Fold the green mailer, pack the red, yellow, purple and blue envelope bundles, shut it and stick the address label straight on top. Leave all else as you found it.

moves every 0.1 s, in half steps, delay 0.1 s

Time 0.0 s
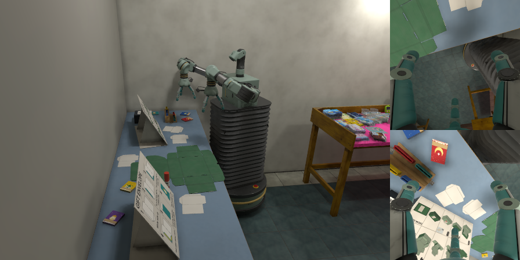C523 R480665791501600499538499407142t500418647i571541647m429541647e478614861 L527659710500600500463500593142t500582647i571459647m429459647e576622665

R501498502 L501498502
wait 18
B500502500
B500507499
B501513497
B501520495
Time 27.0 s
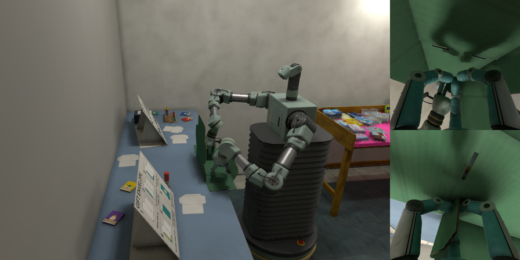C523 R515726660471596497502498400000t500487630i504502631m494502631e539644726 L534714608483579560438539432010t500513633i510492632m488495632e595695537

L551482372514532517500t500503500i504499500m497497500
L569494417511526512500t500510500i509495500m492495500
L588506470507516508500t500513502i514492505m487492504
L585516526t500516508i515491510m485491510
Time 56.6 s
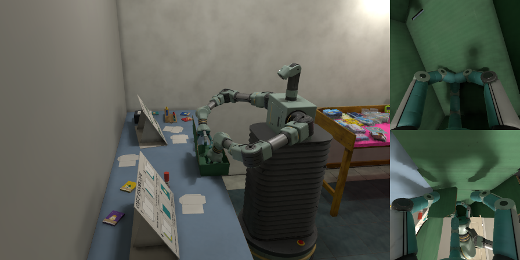C523 R518713671508570429590465476067t500459644i536521645m464521644e559654764 L524725628475592531596518524000t500506632i505497632m495497632e569663547

R533500409e463494454
R519498401
R512498414
R504498486
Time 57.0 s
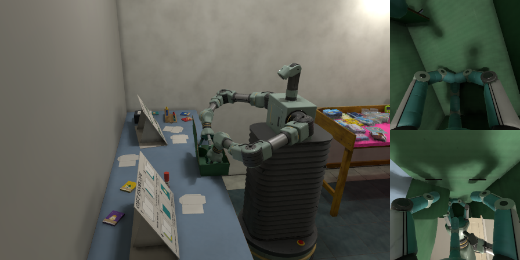C523 R524714656508570429590465475068t500458644i536521645m464521644e554654758 L524725628475592531596518524000t500506632i505497632m495497632e569663547

R494498569
R489496631t500499500
R496494648500500500500 L504524500
R517496639
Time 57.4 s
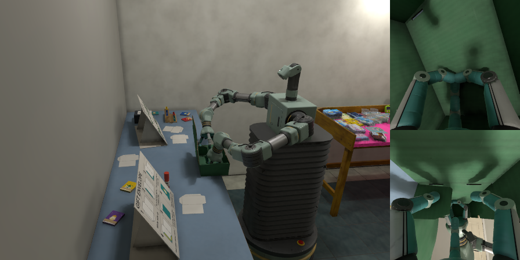C523 R523713666508570429590465475068t500458644i536521645m464521644e556654761 L524725628475592531596518524000t500506632i505497632m495497632e569662547

R539496618
R570498574
R589498525
R572500474
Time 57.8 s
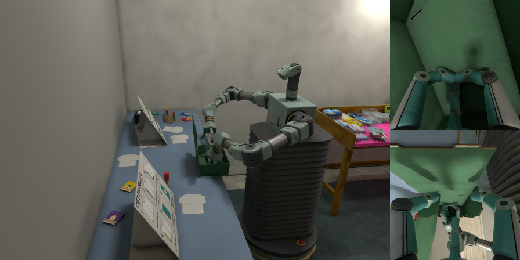C523 R531713685508570429590465475068t500458644i536521645m464521644e570653775 L524725628475592530596518524000t500506632i505497632m495497632e569662547

R535500442e477494483
R482500437
R444498444
R426498444
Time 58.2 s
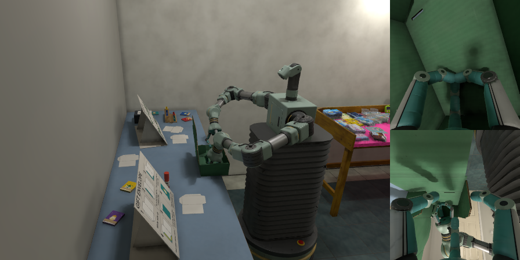C523 R535713677508571430590465475068t500458644i536521645m464521644e570652775 L524725628475592531596518524000t500506632i505497632m495497632e569663547

R429498436t500498502i502501502m497501502
R449498419496500500500
R473496408491500500500t500496502i503502502m497502502
R495492403483502498500t500489501i510506502m491506501
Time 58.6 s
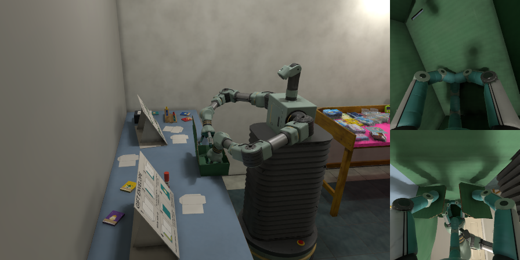C523 R524713666509570429590464476074t500456646i540522646m461522646e559654765 L524725628476592531596518524000t500506632i505497632m495497632e569662547

R504484407476502497500t500495500i504503501m497502500
R505480426476502497500t500488500i509507500m492505500
R504478450479500500500t500481499i515510498m487507499
R503484476t500471498i524516497m480511500
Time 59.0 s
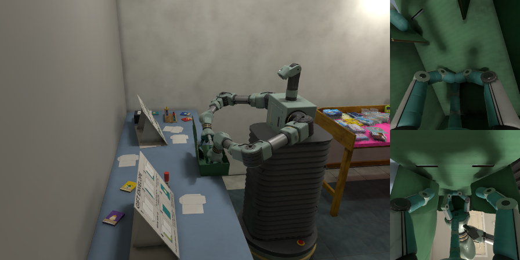C523 R524711651510561421589460480094t500444647i549527648m454527647e554659757 L524725628475592531596518524000t500506632i505497632m495497632e569662547

R502490495t500474496i523515495m484509499
R499498532500500500500t500482496i518512495m491506500
R494502569504500500500
R491502601507502501500t500491497i510508496
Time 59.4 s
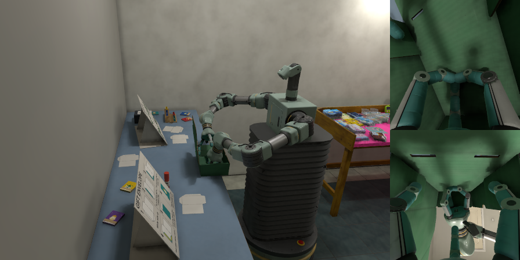C523 R525709651510558419590460482138t500422646i569538646m436537647e554660757 L524725628475592531596518524000t500506632i505497632m495497632e569662547

R489502604509500500500t500494498i507507496
R493500575507500501500t500497499i504505497
R495500537t500510503i494496503m503498501
Rt500516505i485490507m509495502
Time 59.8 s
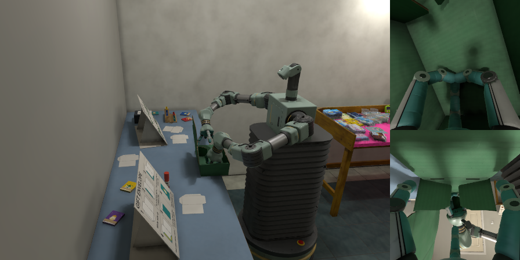C523 R523710667509561421590460480142t500415644i576545643m435538647e561659766 L524725628475592530596518524000t500506632i505497632m495497632e569662547

Rt500506503i493495504m500499500
Rt500505502i490494503m505497501
Rt500508502i486492503m511493502
Rt500513502i483490503m516491502
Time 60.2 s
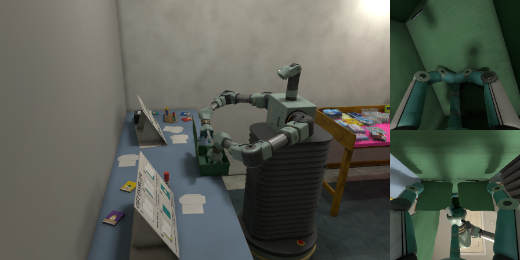C523 R523710668509562422590461480127t500427648i563537649m441534648e561658766 L524725628475592531596518524000t500506632i505497632m495497632e569662547

Rt500496498i504502498m494503498
R499498498i511506496m486508497
hold
hold
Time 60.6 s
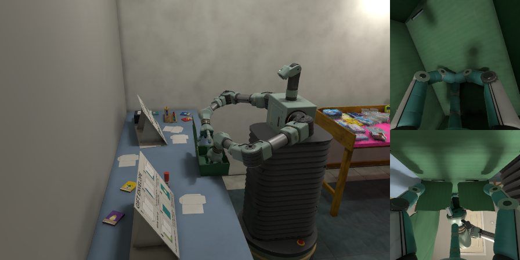C523 R523710668509562422590461480127t500427647i562536648m439535648e561658766 L524725628475592531596518524000t500506632i505497632m495497632e569662547

Rt500499500
hold
hold
R508500514506512490500t500505500i496497500m504498500
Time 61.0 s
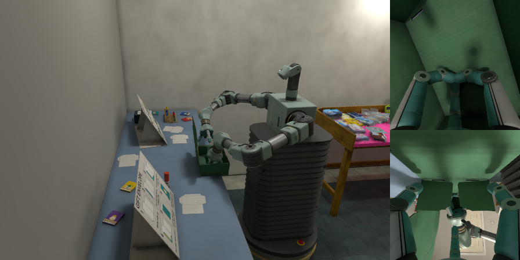C523 R523710668509562422590461480134t500425647i565538647m435537647e561658766 L524725628475592531596518524000t500506632i505497632m495497632e569662547

R515500531512526480500t500506500i492495500m508496500
R520500546519536472500t500505500i496497500m508495500
R523498551519538469500t500506500i494497500
R523498551519536469500t500508500m504498500
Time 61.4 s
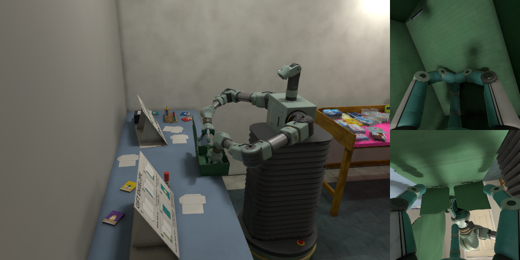C523 R525710673505566425581453464119t500431647i559534647m443533647e564656770 L524725628475592531596518524000t500506632i505497632m495497632e569662547

R521500550519536469500t500508500i492496500m507496500e521464523
R520500549519536469500t500507500i490494500m510494500
R518500549519538469500t500507500i490494500m510494500
R520500549519538469500t500506500i490494500m509495500
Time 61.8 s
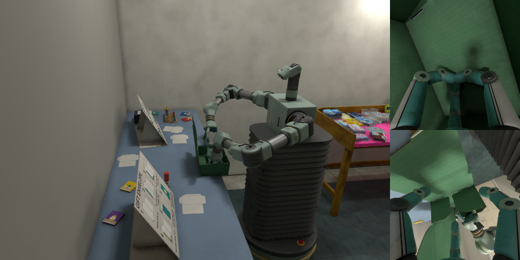C523 R528710682503574432561445443099t500441647i549529647m452528647e568650774 L524725628475592531596518524000t500506632i505497632m495497632e569663547

R522500549521538468500t500506500
R522500549521536468500t500506500i491495498m504498500
R521500548520536471500t500507500i493496497m507496497
R519506547519536472500t500509499i493496494m510494492
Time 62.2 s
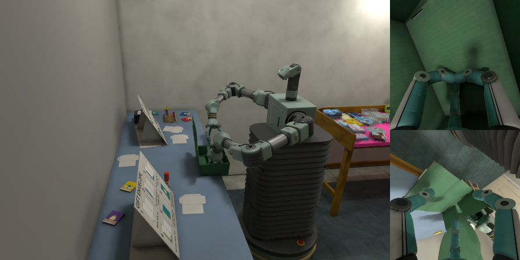C523 R532711691503581441535444425080t500449647i539523645m459524647e573646778 L524725628475592531596518524000t500506632i505497632m495497632e569663547

R518516545517532473500t500512493i495497494m509495491
R514540538514524479500t500511491i496498494
R509562525510516485500t500505499i495497497m503498498
R507572505t500506501i489494495m510494496
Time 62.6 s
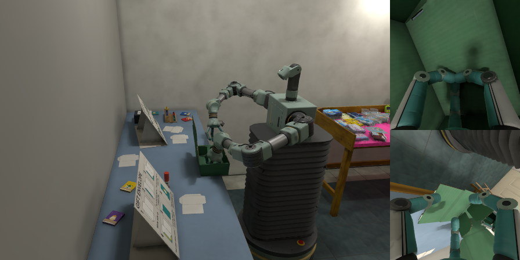C523 R534715699505585448513448416057t500463640i532518638m469518638e576645780 L524725628475592531596518524000t500506632i505497632m495497632e569663547

R504562482t500500498i500500499m499500499
R504530461499496503500t500502497i499499499m501499499
R507494451498488508500t500502498i499499499m501499499
R511454458495476516500t500502500i498499500m502499500
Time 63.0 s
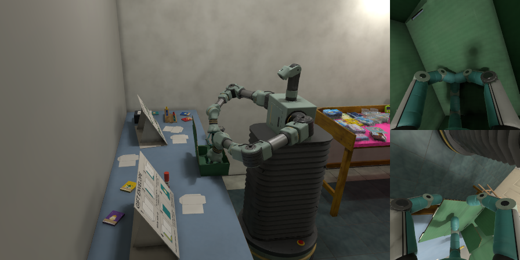C523 R535725696506586449511449415050t500465639i528516636m472516636e573649778 L524725628476592531596518524000t500506632i505497632m495497632e569663547

R514426472494464522500t500498500i503502502m497502502e504472503
R518418483489454529500t500496500i506504504m494504504e518470513
R518422488485446535500t500496501i507504505m493504505
R521434489482440542500t500495502
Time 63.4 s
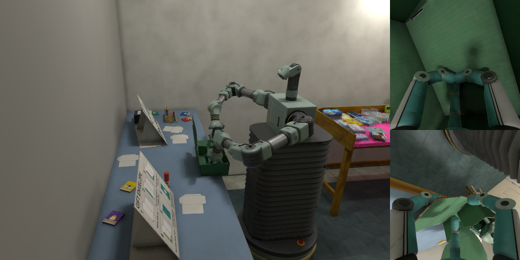C523 R538713691505584446536448422056t500463640i530518639m470518639e573645778 L524725628475592531596518524000t500506632i505497632m495497632e569663547

R522440490479434545500t500498500i503502502m497502502
R521446489478432548500t500497501i502501502m498501502
R521450489477432549500t500502499i502501503m498501503
R521456484477436554500t500504500i502501503m498501503
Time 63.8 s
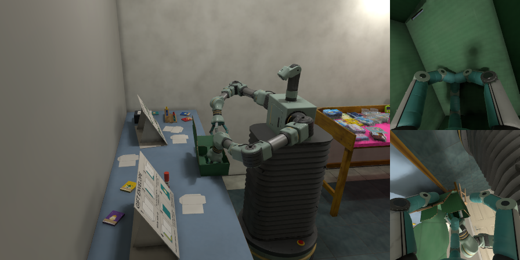C523 R541703690505579438574456450066t500458641i535520642m465520642e578644781 L524725628475592531596518524000t500506632i505497632m495497632e568663547

R520464482477440558500t500505500i502501503m498501503
R518476479475446564500t500501503i503502503m497502503
R517486477475448566500t500499503i502501502e527512517
R516490475473452567500t500496504i503502501m497502501
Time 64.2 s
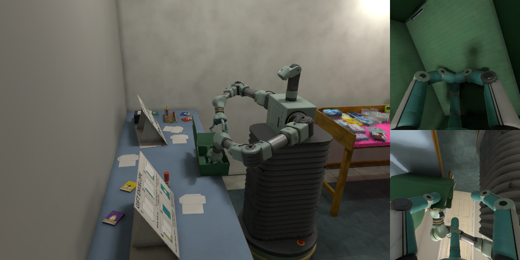C523 R545698686503571429597481485070t500460643i538522646m462522646e583646784 L524725628475592531596518524000t500506632i505497632m495497632e568663547

R514494472474454569500t500496503i502501500
R509500470477456572500t500493502i504502500m496502500
R502508470482460576500i502501500m498501500
R495514466486464578500t500492500i504502500m496502500
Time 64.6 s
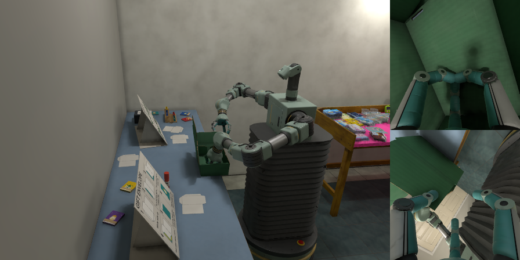C523 R547697682497559419597522512079t500454647i541524647m459524647e586649787 L524725628475592531596518524000t500506632i505497632m495497632e569663547

R492516465489468576500t500492500i503502500m497502500
R495512473493478554500
R497506486497490529500t500496500
hold
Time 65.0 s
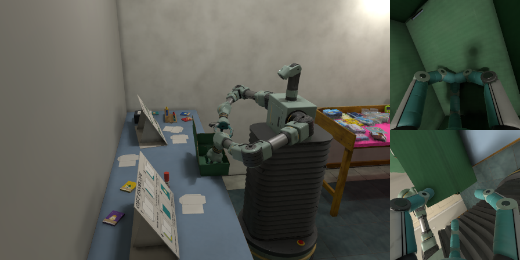C523 R545699677489551415577558525088t500446647i544526647m456526647e586653786 L524725628475592531596518524000t500506632i505497632m495497632e569663547

R501498497499500503500t500499500
Rt500501500
hold
hold
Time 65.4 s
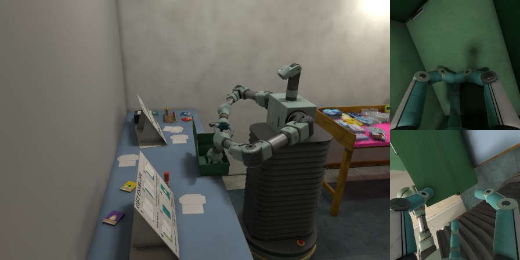C523 R545699677488550414576560525089t500446647i544526647m456526647e586653786 L524725628475592531596518524000t500506632i505497632m495497632e569663547

R496508489498490526500t500499500i502501500m498501500
R491516475497480554500t500497500i504502500m496502500
R485522465498474576500
R480522459503476580500t500496500i504502500m496502500e466520480
R479520461505480572500
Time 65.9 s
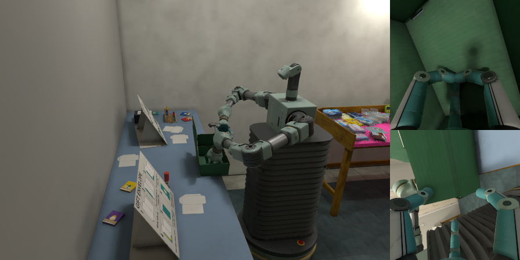C523 R544702674484546412557577530094t500444647i547527647m453527647e585656785 L524725628475592531596518524000t500506632i505497632m495497632e569663547

R483516464505484563500
R484514466505488552500t500505500i496498500m504498500
R480514459509498534500t500508500i493496500m507496500
R471512455518510515500t500515500i484491499m516491499
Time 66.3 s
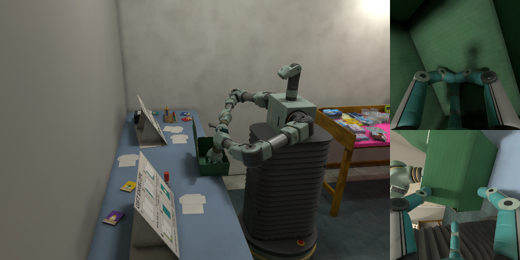C523 R540705668477540411519591536098t500442647i549528647m451528647e580660781 L524725628476592531596518524000t500506632i505497632m495497632e569663547

R469510460533518498500t500522498i477487496m524487496
R474506469550520484500t500525496i474485493m526485493
R485506472566518475500t500513498i485491497m515492497
R491510471574516469500t500501500i494497500m507497500
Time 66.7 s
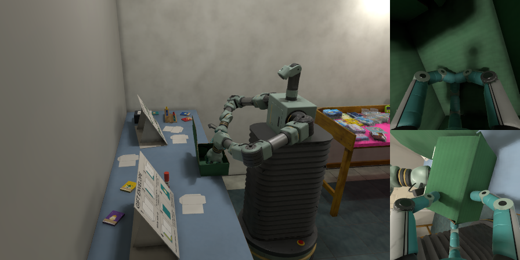C523 R536707662470553421519585549064t500462645i535520645m464519645e575670775 L524725628475592530595518524000t500506632i505497632m495497632e569663547

R499518473578516464500t500491501i502502501m498502501
R501526477579518461500
R506530485575518462500t500495501m498502501
R511532494570518462500t500505498i495496499m504498499
